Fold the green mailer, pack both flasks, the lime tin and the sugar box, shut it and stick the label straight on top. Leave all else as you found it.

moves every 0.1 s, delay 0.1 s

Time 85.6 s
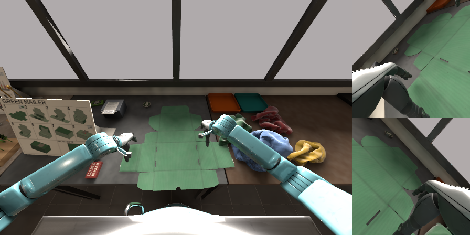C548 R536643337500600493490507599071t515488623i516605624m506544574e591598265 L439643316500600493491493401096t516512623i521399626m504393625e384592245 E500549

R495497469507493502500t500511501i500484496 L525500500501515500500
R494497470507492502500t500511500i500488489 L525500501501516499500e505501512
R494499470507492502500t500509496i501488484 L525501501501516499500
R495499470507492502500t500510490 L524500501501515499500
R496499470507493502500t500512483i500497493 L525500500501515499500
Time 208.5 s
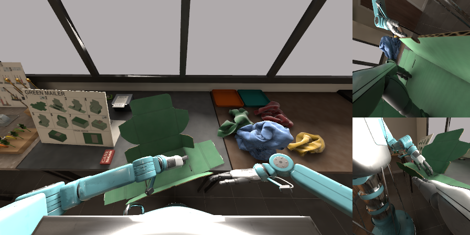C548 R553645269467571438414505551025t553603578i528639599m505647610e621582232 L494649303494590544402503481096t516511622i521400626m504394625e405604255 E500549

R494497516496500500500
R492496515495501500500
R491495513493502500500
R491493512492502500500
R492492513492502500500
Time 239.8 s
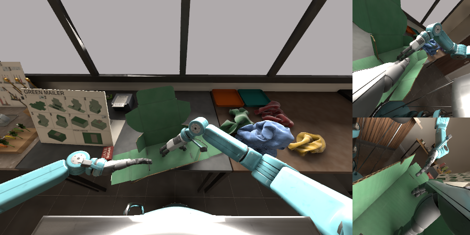C548 R494649315496600509403499475096t515491622i521606624m504609625e572599275 L457632276572529437448463423030t556396574i527357597m504347602e372579236 E500549

Rm500505500 L500500500
hold
Rm500504500
Rt509501500
Rm500503500
Rt509501501m500503501
hold
Rt509501501m500502501
hold
Rm500502500
L493502497502499500500
L483503491505497501500
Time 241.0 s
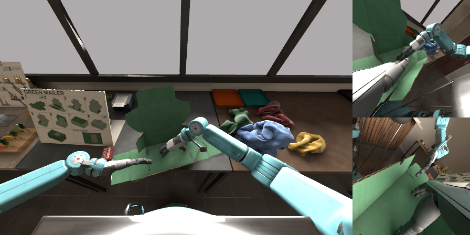C548 R494648315496600509403498474096t516490623i521606624m504608625e572599275 L457632276572529437448463423030t556396574i527357597m504347602e372579235 E500549

L475504487506495502500
Rm499501501 L473503486507495503500
L473503485507496503500
Rt508502500 L474503484507496503500
Rm500501501 L476504484509497503500
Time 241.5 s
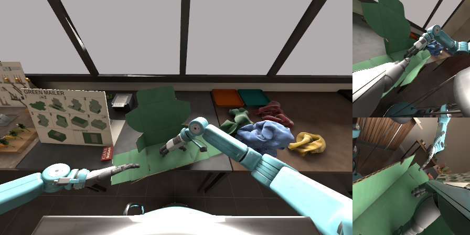C548 R494649315496600509403498474096t516490623i521606624m504607625e572599275 L444634269575540447456471415030t556396574i527357597m504347602e366567228 E500549

L478506484510499505500
Rm500500501 L481508482511500506500
L485509480510500506500e497482494
Rt507502500m500499501 L493509477509501505500
L502508473508501504500e500495483
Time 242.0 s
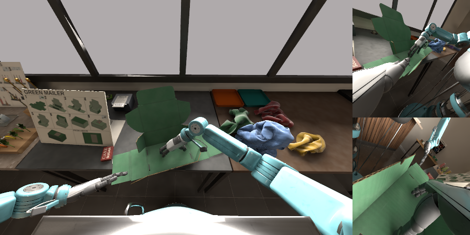C548 R494649315496600509403498474096t516490622i521606624m504608625e572599275 L434638260572556458460483410030t556396574i527357597m504347602e363554225 E500549

L508507472507501504500e502500476
Rt506502501m500498502 L509507473507501505500
L512507476506502505500e506506473
L517507481505502504500
Rm501498502 L515505489503501502500
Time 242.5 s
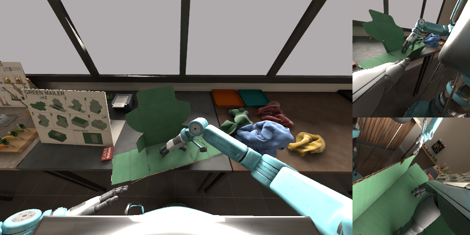C548 R494649315496600508403498474096t515489622i521606624m504607625e572599275 L440643246565567464459492409030t556396574i527357597m504347602e365555211 E500549

L507502496
Rt506503500 L502500500500501500500
L500500501
hold
Rt505502500m501497501
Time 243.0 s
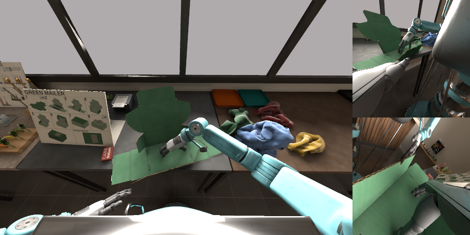C548 R494649315496600508403498475096t516490622i521606624m504608625e572599275 L442644244564568465458493410030t556396574i527357597m504347602e365556210 E500549

L501500501
Rt504502501 L505501503
Rm501496501 L508502505
L510502507
L511502508
Rm501496502 L511501507
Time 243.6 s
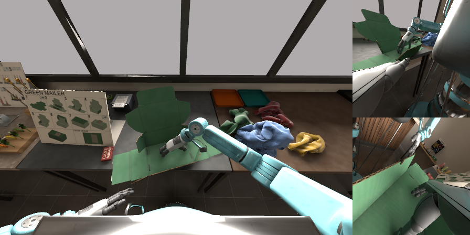C548 R494649315496600508403498475096t515489622i521606624m504607625e572599275 L446644246564568464458493410030t556396574i527357597m504347602e365559214 E500549

L510500506
L506500504
hold
hold
hold
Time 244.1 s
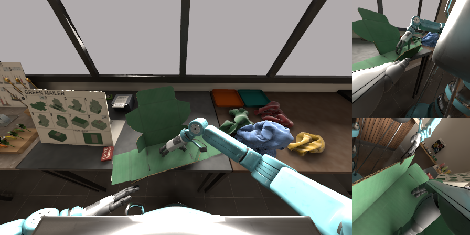C548 R494649315496600508403498475096t515489622i521606624m504607625e572599275 L449644248564568465458493410030t556396574i527357597m504347602e365561216 E500549

hold
Rm501495502
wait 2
L499500507499499499500
L498499513498499499500
L498499516498499499500
L498500516498498499500
L498500516498498498500
